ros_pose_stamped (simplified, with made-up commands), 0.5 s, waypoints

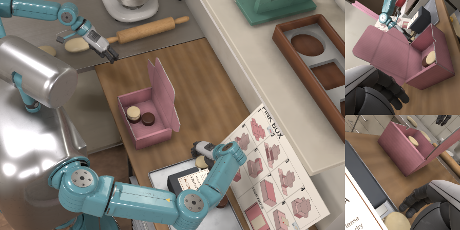R 507 -223 936, 0 0 -100, -5 100 0, 66, tips 15 6 125, 21 88 125, 4 87 125. L 408 291 1061, 30 -6 -95, -35 92 -17, 36, tips 15 -21 124, 21 -72 125, 4 -72 125. Base. Camera -64 -740 2353, 35 44 -83, 83 -55 6
right_pose: {position: {x: 0.5074, y: -0.2228, z: 0.9357}, orientation: {x: -0.024, y: 1.000, z: 0.001, w: 0.001}}
right_gripper: {position: 0.0662}
right_thumb: {thumb_x: 0.0149, thumb_y: 0.0062, thumb_z: 0.1245}
right_index: {index_x: 0.0213, index_y: 0.0876, index_z: 0.1254}
right_middle: {middle_x: 0.0037, middle_y: 0.0872, middle_z: 0.1249}
left_pose: {position: {x: 0.4084, y: 0.2908, z: 1.0611}, orientation: {x: -0.189, y: 0.970, z: -0.060, w: 0.142}}
left_gripper: {position: 0.0363}
left_thumb: {thumb_x: 0.0150, thumb_y: -0.0211, thumb_z: 0.1240}
left_index: {index_x: 0.0212, index_y: -0.0724, index_z: 0.1252}
left_middle: {middle_x: 0.0041, middle_y: -0.0725, middle_z: 0.1251}
base: {forward: 0.0000, left: 0.0000, turn_left: 0.000}

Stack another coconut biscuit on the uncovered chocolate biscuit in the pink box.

right_pose: {position: {x: 0.5077, y: -0.2227, z: 0.9360}, orientation: {x: -0.022, y: 1.000, z: 0.001, w: 0.003}}
right_gripper: {position: 0.0549}
right_thumb: {thumb_x: 0.0149, thumb_y: 0.0122, thumb_z: 0.1245}
right_index: {index_x: 0.0213, index_y: 0.0805, index_z: 0.1254}
right_middle: {middle_x: 0.0038, middle_y: 0.0802, middle_z: 0.1250}
left_pose: {position: {x: 0.4093, y: 0.2907, z: 1.0607}, orientation: {x: -0.187, y: 0.970, z: -0.059, w: 0.140}}
left_gripper: {position: 0.0364}
left_thumb: {thumb_x: 0.0153, thumb_y: -0.0211, thumb_z: 0.1244}
left_index: {index_x: 0.0216, index_y: -0.0731, index_z: 0.1256}
left_middle: {middle_x: 0.0041, middle_y: -0.0726, middle_z: 0.1250}
base: {forward: -0.0001, left: -0.0001, turn_left: 0.000}
